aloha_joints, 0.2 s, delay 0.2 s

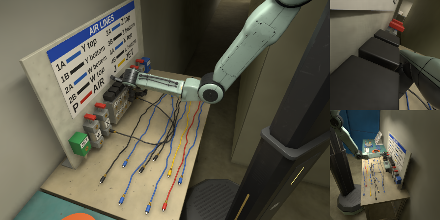R joints -45 18 76 -39 -87 102, 569 306 53, 20 15 -97, 61 -79 0, 11, tips 21 35 128, 23 77 130, 8 52 86, -13 50 74. Torso joints 794. Base. Camera -316 602 762, 66 -36 -66, -48 -88 0
[-0.792, 0.311, 1.335, -0.678, -1.517, 1.784, 0.09, 0.021, 0.035, 0.128, 0.023, 0.077, 0.130, 0.008, 0.052, 0.086, -0.013, 0.050, 0.074, 0.794, 0.000, 0.000, 0.000]

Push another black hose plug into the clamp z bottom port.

[-0.765, 0.279, 1.470, -0.687, -1.665, 1.841, 0.09, 0.022, 0.036, 0.129, 0.023, 0.077, 0.131, 0.008, 0.053, 0.090, -0.013, 0.049, 0.079, 0.794, 0.000, 0.000, 0.000]
